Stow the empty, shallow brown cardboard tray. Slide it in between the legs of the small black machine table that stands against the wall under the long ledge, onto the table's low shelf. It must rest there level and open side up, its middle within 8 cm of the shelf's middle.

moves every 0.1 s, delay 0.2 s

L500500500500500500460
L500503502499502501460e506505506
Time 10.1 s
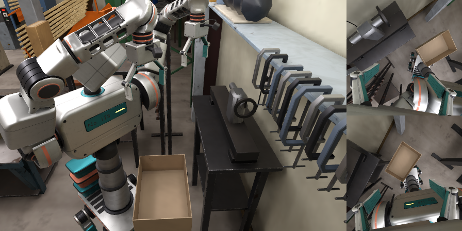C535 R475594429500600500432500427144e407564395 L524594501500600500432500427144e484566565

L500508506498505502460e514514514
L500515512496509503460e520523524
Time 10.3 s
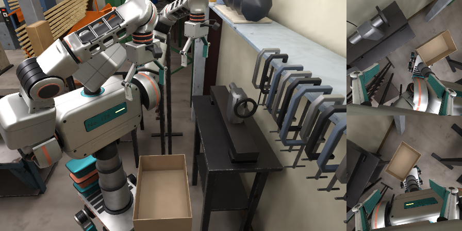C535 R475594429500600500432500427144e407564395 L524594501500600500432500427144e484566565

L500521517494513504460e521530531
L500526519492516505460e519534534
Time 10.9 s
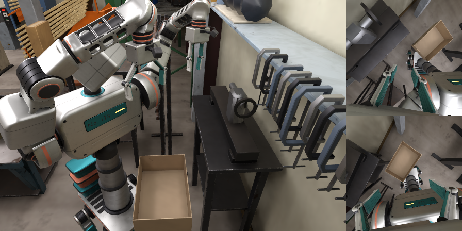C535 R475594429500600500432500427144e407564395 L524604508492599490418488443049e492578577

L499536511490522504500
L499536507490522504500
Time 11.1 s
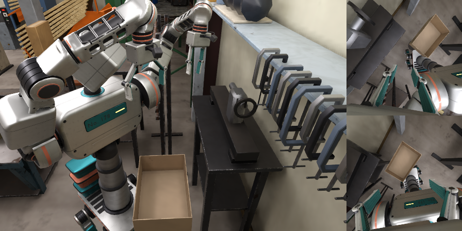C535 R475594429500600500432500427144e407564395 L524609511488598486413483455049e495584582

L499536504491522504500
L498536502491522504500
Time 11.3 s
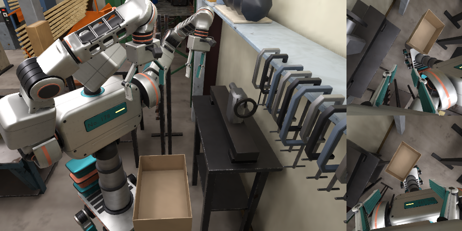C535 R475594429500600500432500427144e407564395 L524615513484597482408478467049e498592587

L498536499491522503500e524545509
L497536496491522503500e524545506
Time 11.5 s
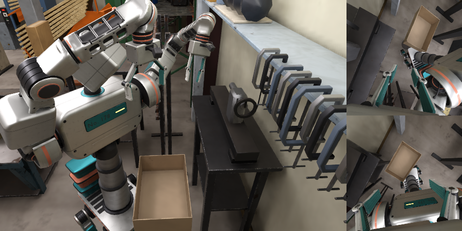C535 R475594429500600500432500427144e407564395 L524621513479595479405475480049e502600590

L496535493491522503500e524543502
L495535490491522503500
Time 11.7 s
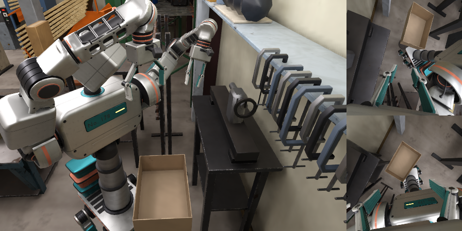C535 R475594429500600500432500427144e407564395 L524627513474594477404472494049e505607592

L495534488491522503500
L494534486490522504500
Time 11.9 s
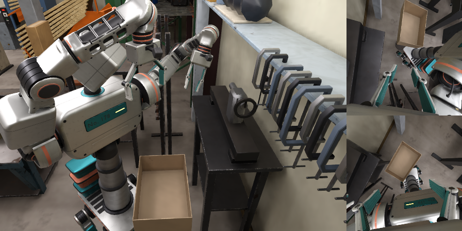C535 R475594429500600500432500427144e407564394 L523633512469592475405470508049e510615593

L493534484490522504500
L491534482490522505500
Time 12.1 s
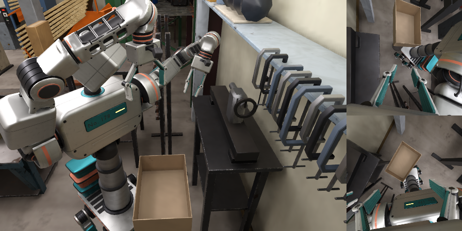C535 R475594429500600500432500427144e407564395 L522638510466591475406470518049e513621592

L491533480490521504500
L490533479489521505500
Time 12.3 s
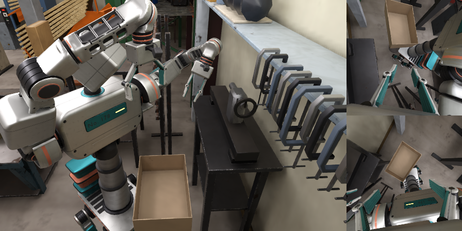C535 R475594429500600500432500427144e407564395 L521645507459587474412469535049e515625592

L490532478489521505500
L489532476489521505500
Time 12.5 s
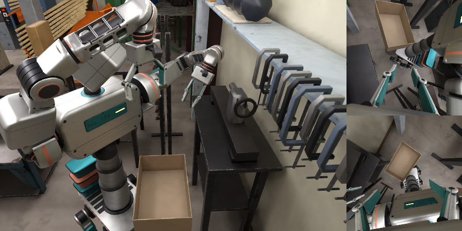C535 R475594429500600500432500427144e407564395 L519650504453585475417469547049e517627591

L489532475489520505500
L489532473488520505500
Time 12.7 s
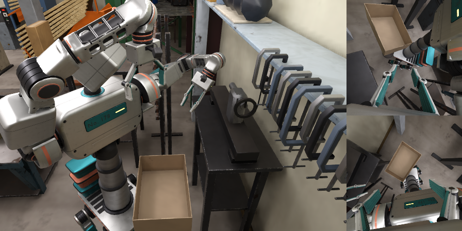C535 R475594429500600500432500427144e407564395 L518656500448582476425469559049e519630589

L488533473488520506500
L487533472487520506500
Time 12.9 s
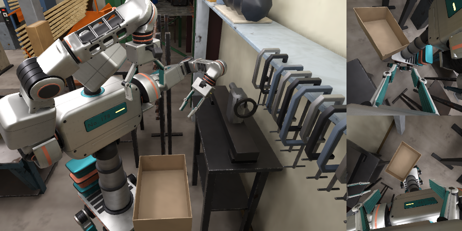C535 R475594429500600500432500427144e407564395 L516661496442579477433471569049e523633587

L486534471487520506500
L486534470487520506500
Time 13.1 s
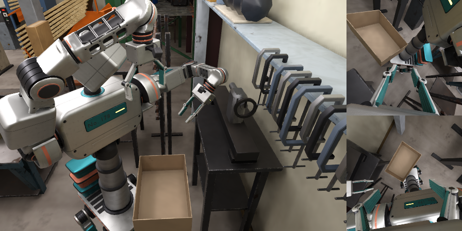C535 R475594429500600500432500427144e407564395 L514666492437575479443474578049e527638583

L486535469487519506500
L486535469488519506500
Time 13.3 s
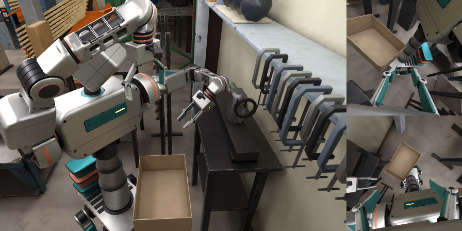C535 R475594429500600500432500427144e407564395 L511672487432571482454478586049e531643579

L485537469488519506500
L485536470488519505500
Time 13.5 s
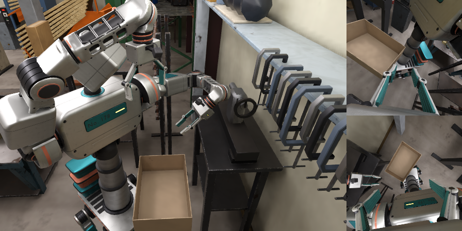C535 R475594429500600500432500427144e407564395 L509678482427567485465483592049e535650573

L485535471488518505500
L487532475490515504500
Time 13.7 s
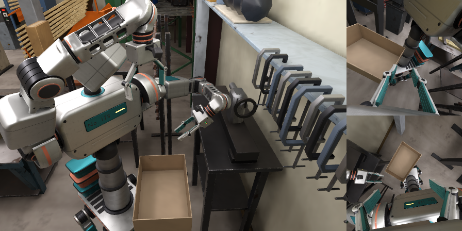C535 R475594429500600500432500427144e407564395 L506684477423563489476488596049e538657567

L489528479492513503500
L493520486494509502500
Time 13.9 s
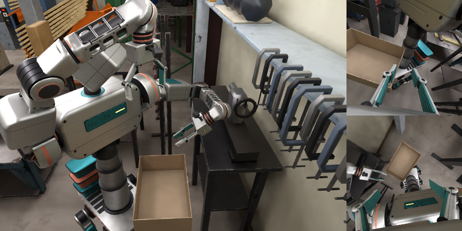C535 R475594429500600500432500427144e407564395 L504690472421560493486494599049e541664560

L496511492
hold
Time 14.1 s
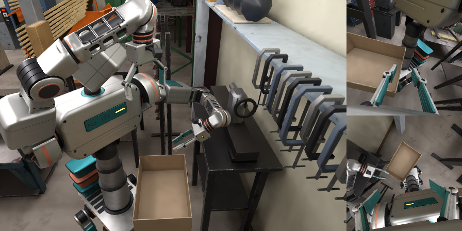C535 R475594429500600500432500427144e407564395 L503693469419559495492497600049e542669554

hold
hold
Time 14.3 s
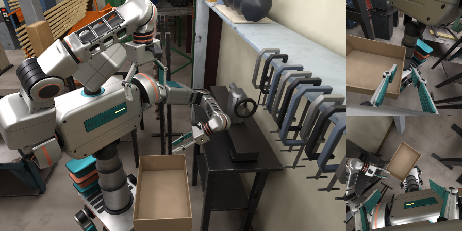C535 R475594429500600500432500427144e407564395 L502696467418558497497500600049e542671552

L499501500
L496510500
L491520500
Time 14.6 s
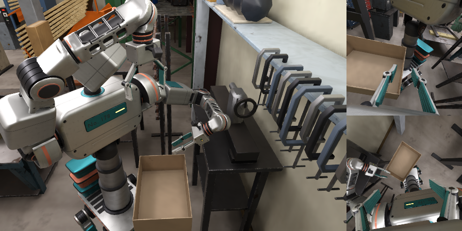C535 R475594429500600500432500427144e407564395 L501696467418558497497500600049e542671551

L485533500
L480541500
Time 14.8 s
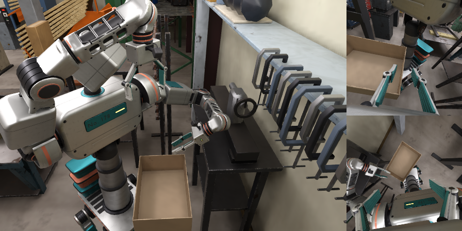C535 R475594429500600500432500427144e407564395 L501697467418558497497500600049e542671552

L479543500
L480540499
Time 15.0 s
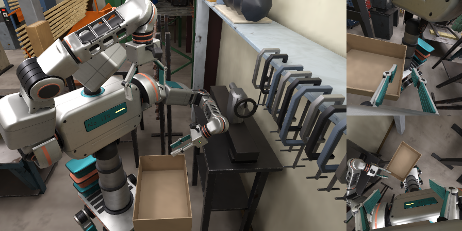C535 R475594429500600500432500427144e407564395 L499701467418558497497500600049e541673552

L484533499
L487526499
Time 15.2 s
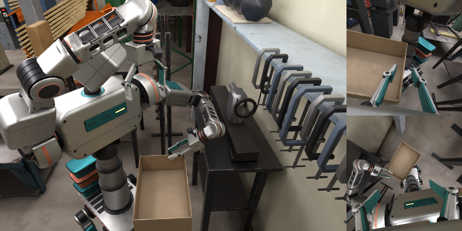C535 R475594429500600500432500427144e407564395 L496709467418558497497500600049e540676553

L492516500
hold
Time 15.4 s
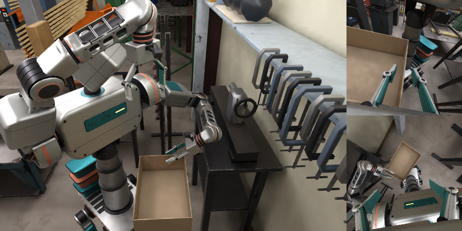C535 R475594429500600500432500427144e407564395 L493713467418558497497500600049e538678553

hold
hold
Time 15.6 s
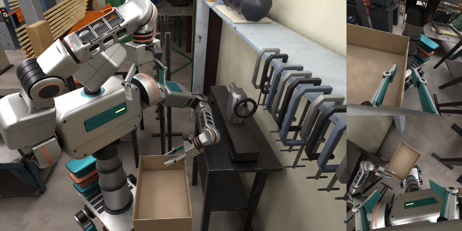C535 R475594429500600500432500427144e407564395 L491718467418558497497500600049e538680553

hold
L500500500500500500460
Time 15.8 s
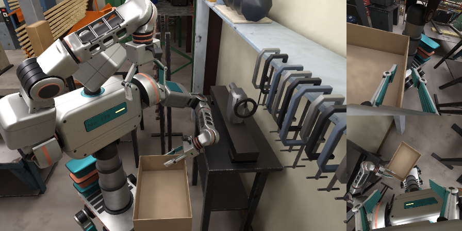C535 R475594429500600500432500427144e407564395 L490719467418558497497500600049e538680553

L500500500500500500460
L500500500500500500460
hold
L500500500500500500469
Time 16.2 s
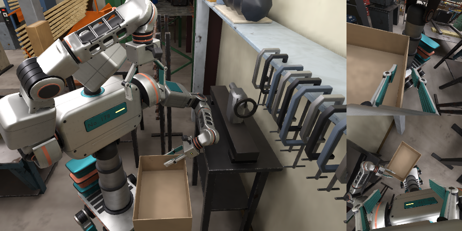C535 R475594429500600500432500427144e407564395 L490719467418558497497500600048e538680553

hold
hold
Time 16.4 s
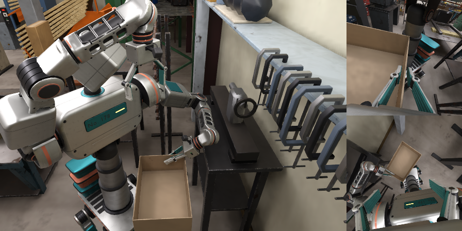C535 R475594429500600500432500427144e407564395 L490719467418558497497500600007e538680553

hold
L500495500
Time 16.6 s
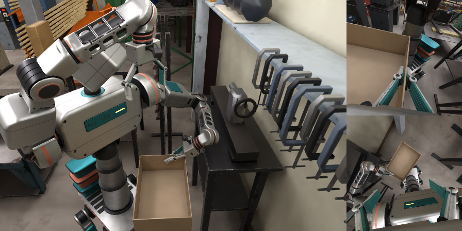C535 R475594429500600500432500427144e407564395 L491719467418558497497500600004e538680553

L500487500
L500477500499500500500
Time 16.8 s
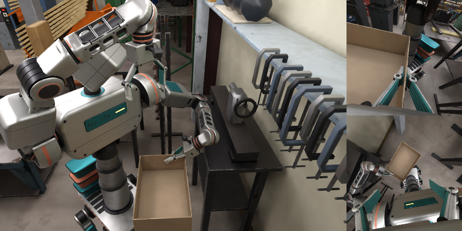C535 R475594429500600500432500427144e407564395 L491719467418558497497500600003e538680553

L500470500497501500500
L500472499495501501500
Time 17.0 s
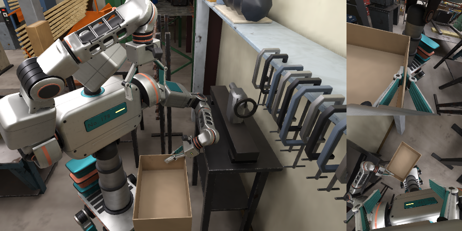C535 R475594429500600500432500427144e407564395 L491718467419558497496500600003e538679553

L500481499494500501500
hold
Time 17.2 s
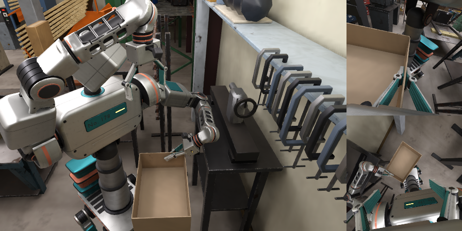C535 R475594429500600500432500427144e407564395 L490713467419558498496499600003e538678553

hold
hold
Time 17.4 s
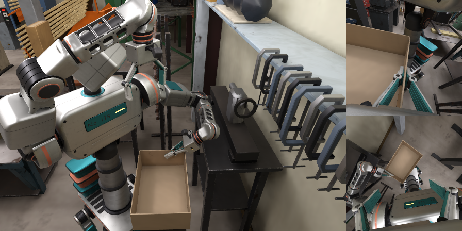C535 R475594429500600500432500427144e407564395 L490709467419558497497502600003e539677553

hold
L500500510497501501500
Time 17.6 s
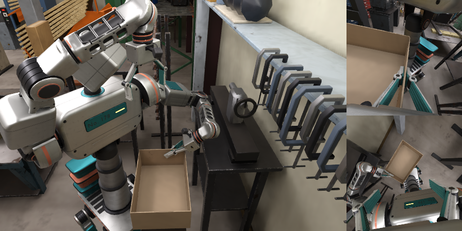C535 R475594429500600500432500427144e407564395 L490709467418558496496503600003e539677554

L499501522496502502500
L498502538495502502500
L496503549494503503500
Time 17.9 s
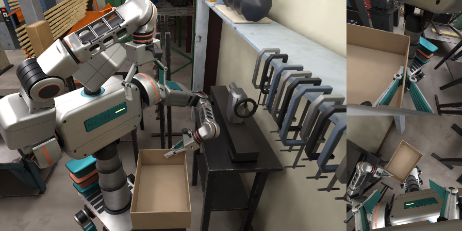C535 R475594429500600500432500427144e407564395 L490709468418558496497503600003e539676554

L496504559494503503500
L494506566495503504500
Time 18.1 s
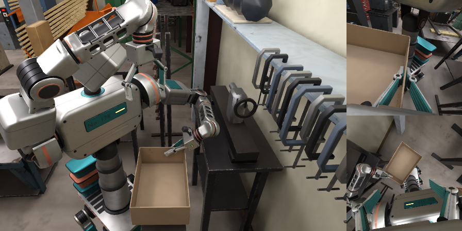C535 R475594429500600500432500427144e407564395 L490709471418557495498505600003e537673560

L493507570496503504500
L491508572496503504500
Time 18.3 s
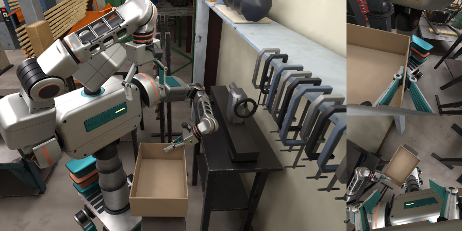C535 R475594429500600500432500427144e407564395 L490710482417555495499509600003e535667569

L490508571496502504500
L489508571496501503500
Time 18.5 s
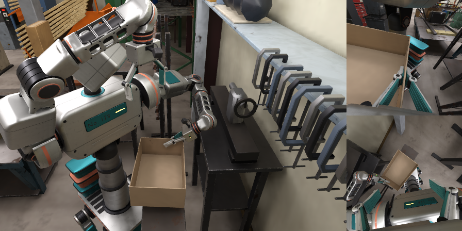C535 R475594429500600500432500427144e407564395 L489711490415553494500510599003e531655577

L488507571497501503500e480433511
L486507571497500502500e479441507
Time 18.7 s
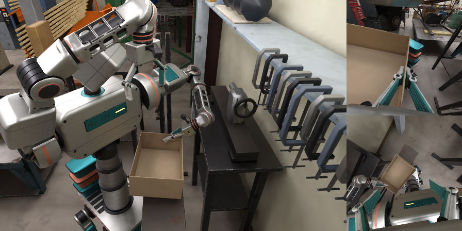C535 R475594429500600500432500427144e407564395 L488712502414551495501513599003e528642583

L484506570497499502500
L483506570497498502500
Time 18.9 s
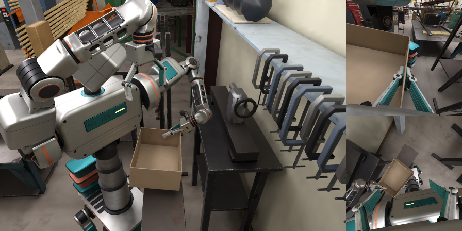C535 R475594429500600500432500427144e407564395 L486714517413549493501515599003e524630585

L482506570497497502500
L481507570498497502500
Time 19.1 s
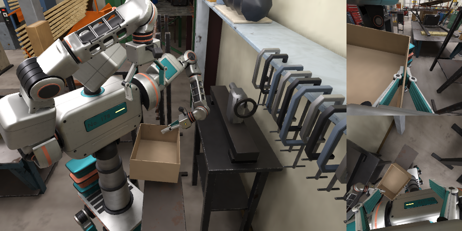C535 R475594429500600500432500427144e407564395 L483715528412548492500516599003e521621586

L480508569498496502500
L479510568499495502500
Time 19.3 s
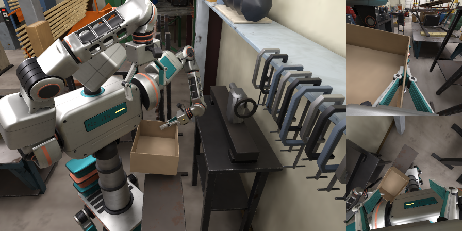C535 R475594429500600500432500427144e407564395 L481716540412546489498518598003e518614586

L477514567500493502500
L477519566501492502500e498508506
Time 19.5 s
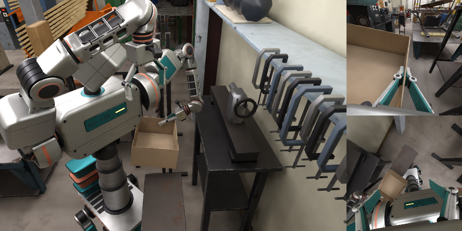C535 R475594429500600500432500427144e407564395 L478718551412546487495518598003e516610585

L476526562503490502500
L477534558505489502500
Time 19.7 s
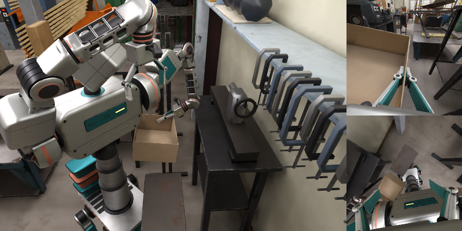C535 R475594429500600500432500427144e407564395 L474720562412545483490518598003e515609585

L478545548507487503500
L481554539510486503500
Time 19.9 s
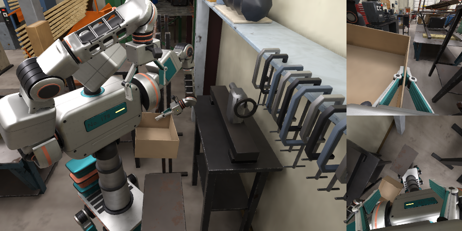C535 R475594429500600500432500427144e407564394 L471723573413544478484517597003e515611587

L486561525511484503500
L491565514512483502500
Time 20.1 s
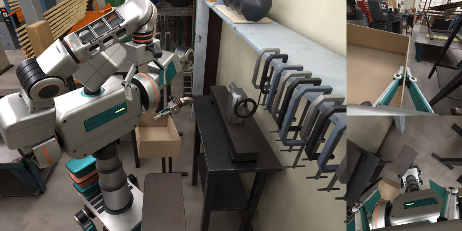C535 R475594429500600500432500427144e407564394 L468728580414544474478514597003e517618588

L498565501512482501500
L504563492512481500500
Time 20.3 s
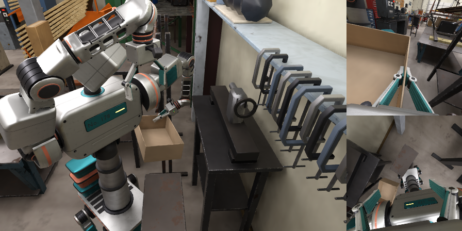C535 R475594429500600500432500427144e407564394 L464739587416544467466505594003e519629589

L511559484510480499500
L517556479509479497500
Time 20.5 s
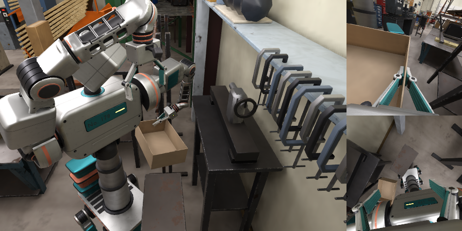C535 R475594429500600500432500427144e407564395 L463750588419545461456497590003e521640589

L523551474507479496500
L528547471506478495500
